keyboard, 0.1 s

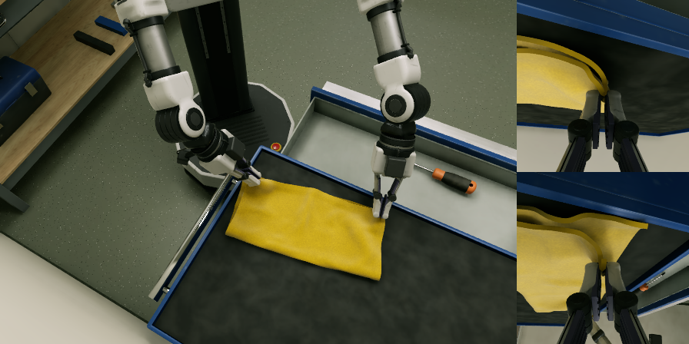R -52 750 398, 52 85 -7, 14 0 99, 3. L 208 756 322, -12 78 -61, 98 0 -19, 3. Camera 1766, -5 88 48, 100 5 0

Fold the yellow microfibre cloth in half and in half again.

R> x3 L> r1 x3
